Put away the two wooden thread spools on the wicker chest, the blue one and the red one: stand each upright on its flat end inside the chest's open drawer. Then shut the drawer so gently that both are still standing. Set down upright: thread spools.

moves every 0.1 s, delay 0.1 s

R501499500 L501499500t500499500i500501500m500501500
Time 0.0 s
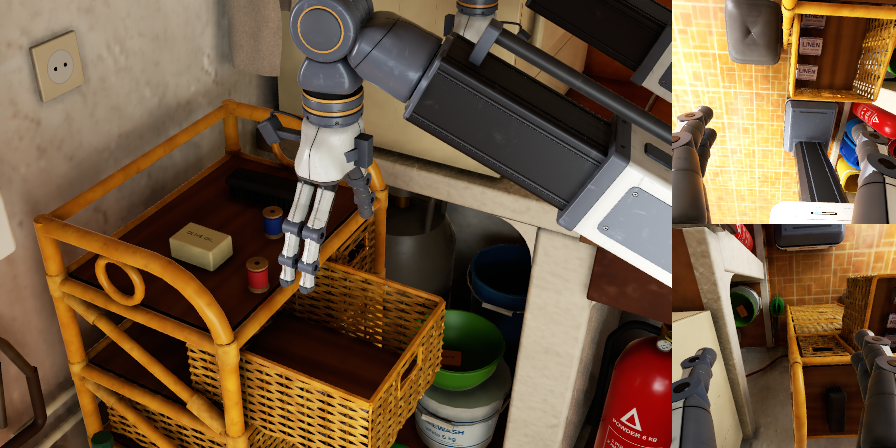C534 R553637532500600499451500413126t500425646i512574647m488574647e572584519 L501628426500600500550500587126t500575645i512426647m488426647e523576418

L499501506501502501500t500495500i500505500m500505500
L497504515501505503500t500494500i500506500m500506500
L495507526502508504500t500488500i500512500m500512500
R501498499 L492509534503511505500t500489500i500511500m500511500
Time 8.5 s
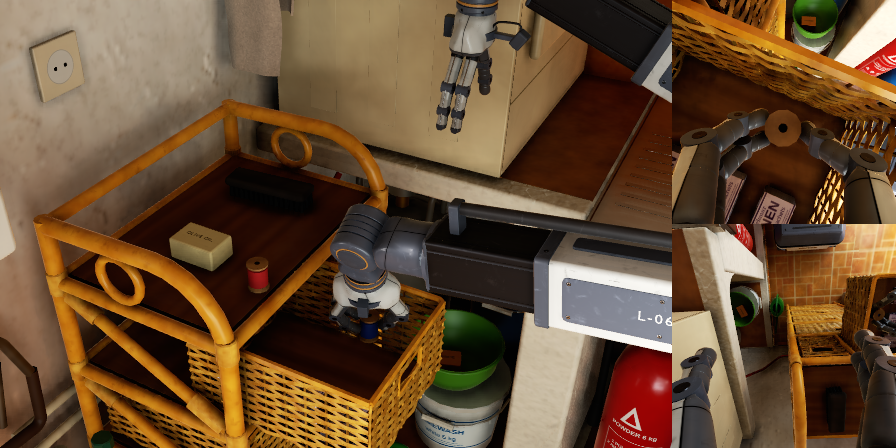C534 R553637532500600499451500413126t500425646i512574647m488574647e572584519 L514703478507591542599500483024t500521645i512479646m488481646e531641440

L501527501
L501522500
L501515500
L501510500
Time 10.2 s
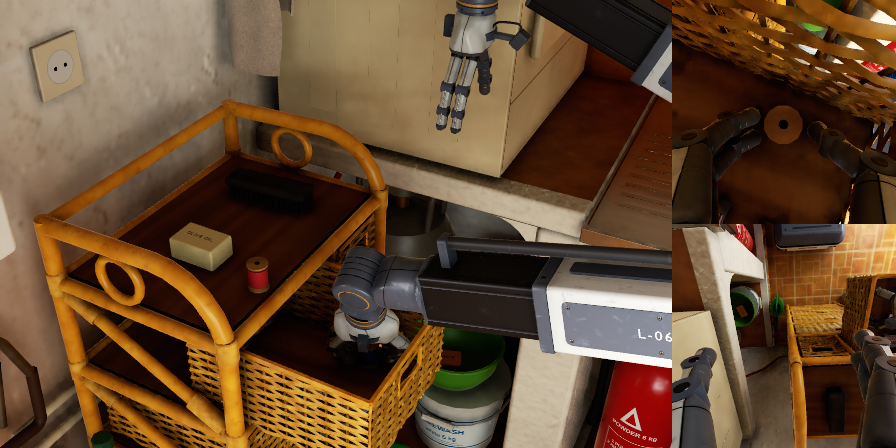C534 R553637532500600499451500413126t500425646i512574647m488574647e572584519 L514718479507591542599500483045t500531645i512469647m488470646e531655441

L501487499
L500475499
L500464499
L499456498
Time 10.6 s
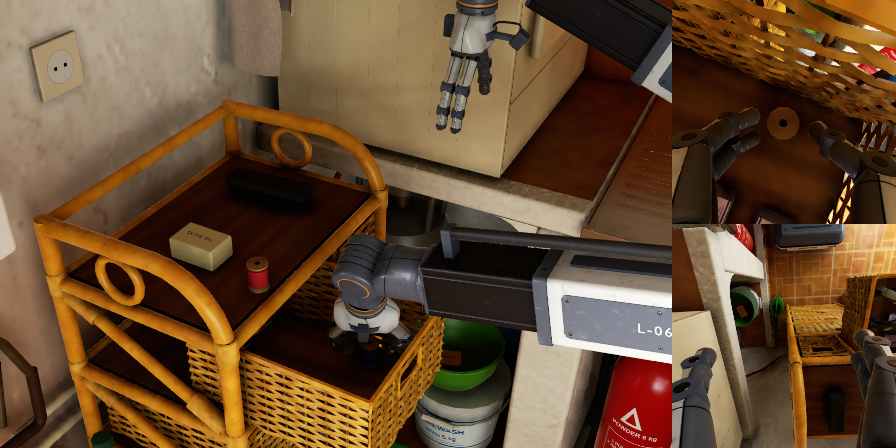C534 R553637532500600499451500413126t500425646i512574647m488574647e572584519 L514711479507591542599500483045t500532645i512469647m488469646e531651441

L497448497
L495443496
L493442496
L489445495499501500500t500505500i500495500m500495500
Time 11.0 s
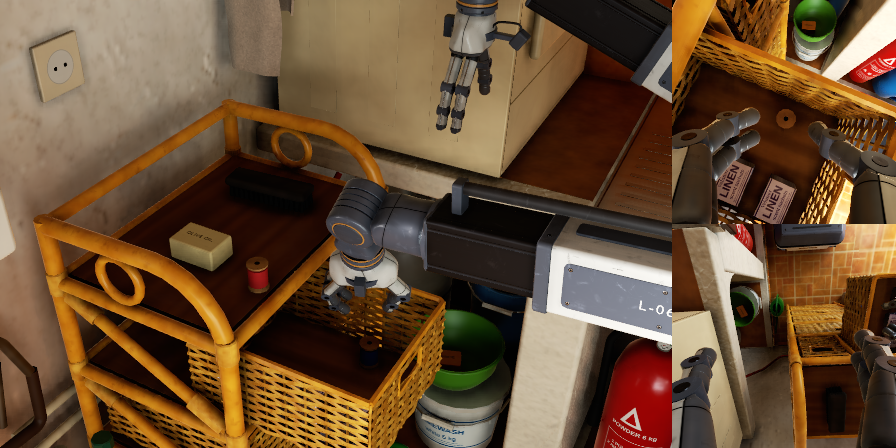C534 R553637532500600499451500413126t500425646i512574647m488574647e572584519 L512689478507591542599500483045t500532645i512469647m488469646e530634440

L480451493498502500500
L471457491498503500500
L462461489497503500500t500502500
L456463487496504501500
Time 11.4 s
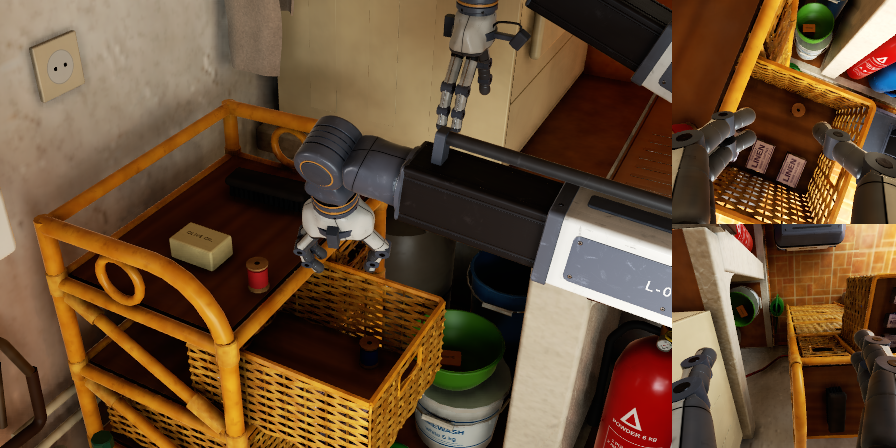C534 R553637532500600499451500413126t500425646i512574647m488574647e572584519 L502669474508592539598500480054t500536645i512465647m488465646e522616439

L454466488496505501500m500499501
L456470489496506501500
L461477492496506501500
L468485496497505501500
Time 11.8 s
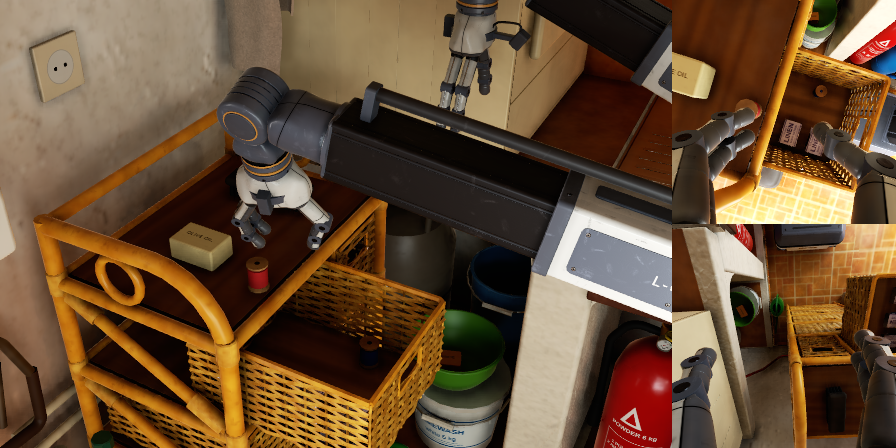C534 R553637532500600499451500413126t500425646i512574647m488574647e572584519 L483656469510594533596499473056t500537645i512465647m488464647e502603439

L476496500498504501500
L483505503498503501500
L491513505499502501500
L497516506500501501500
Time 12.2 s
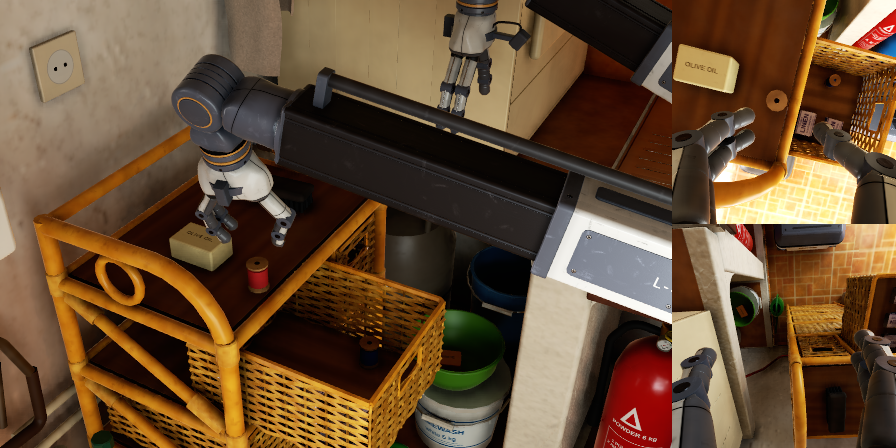C534 R552637532500600499451500413126t500425646i512574647m488574647e572584519 L473656470511595529594499467056t500537645i512465647m488464647e490600442

L501511503
hold
hold
L501498500
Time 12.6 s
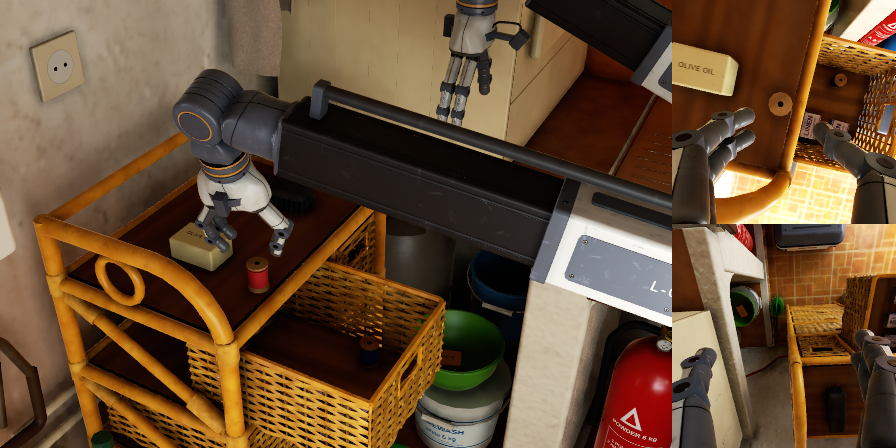C534 R553637532500600499451500413126t500425646i512574647m488574647e572584519 L472660471510595529594500467056t500537645i512465647m488464647e489604443

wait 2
L502508503
L502517507
L502523508
L503523508
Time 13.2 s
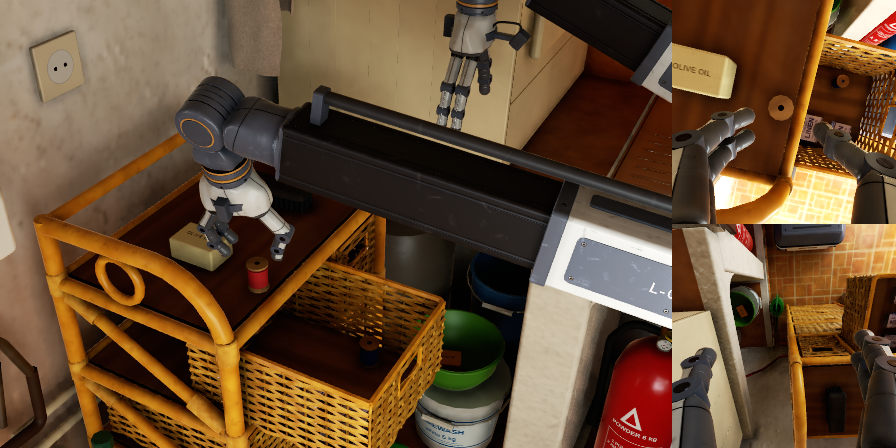C534 R553637532500600499451500413126t500425646i512574647m488574647e572584519 L473664473510595529594500467056t500537645i512465647m488464647e489607445

L503520507
L503516505
L502511503
L502507502
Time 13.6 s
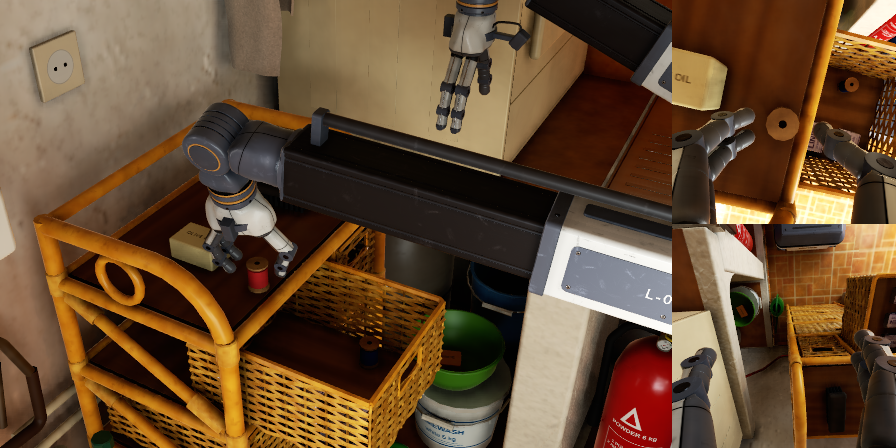C534 R552637532500600499451500413126t500425646i512574647m488574647e572584519 L473673476511595529594500467056t500537645i512465647m488464647e490615447

hold
hold
Lt500496500i500504500m500505500
Lt500488500i500512500m500512500
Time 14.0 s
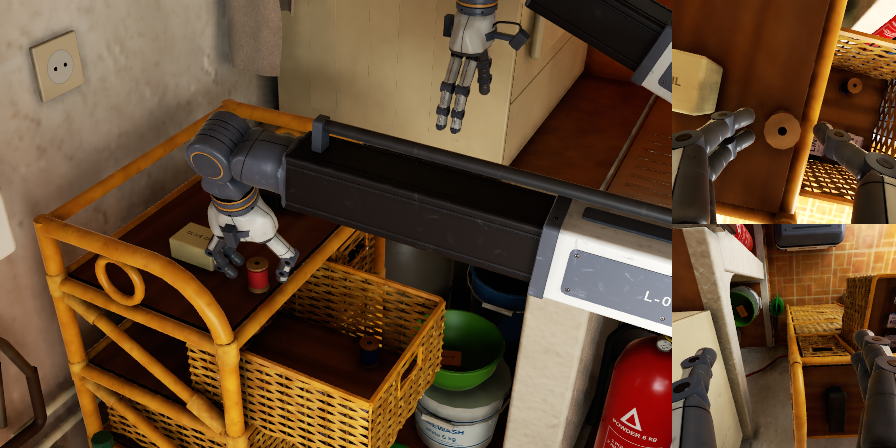C534 R552637532500600499451500413126t500425646i512574647m488574647e572584519 L474676476510595529594500467056t500537645i512465647m488464647e490617448

L501499499i500512500m500512500
Lt500488500i500512500m500513500
Lt500489500i500512500m500512500
Lt500497499i500503499m500503499
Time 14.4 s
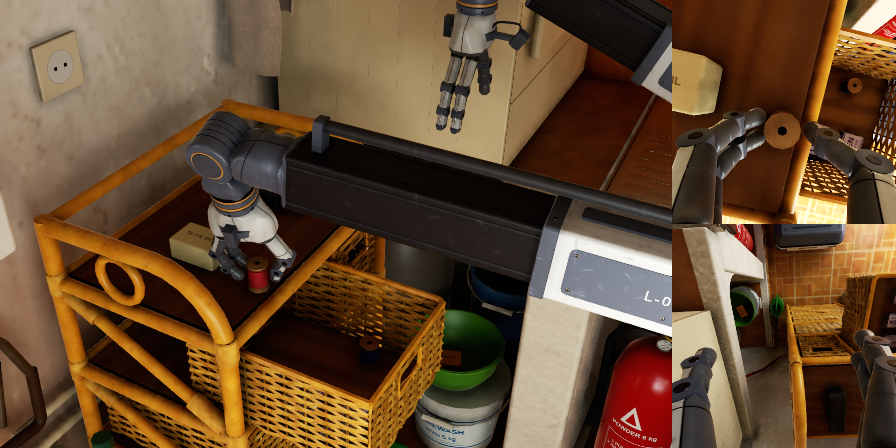C534 R552637532500600499451500413126t500425646i512574647m488574647e572584519 L474676476510595529594500467032t500525645i512476647m488476647e490617448

Lt500495498i500504498m500504498
Lt500492497i500506497m500506497
hold
hold
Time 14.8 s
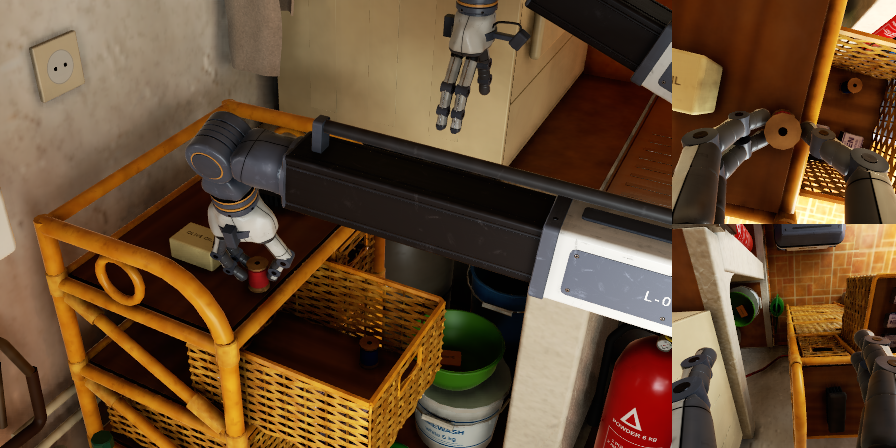C534 R552637532500600499451500413126t500425646i512574647m488574647e572584519 L474676476510595529594500467025t500522645i512480646m488480646e490617448

L501499500
hold
Lm500505499
hold
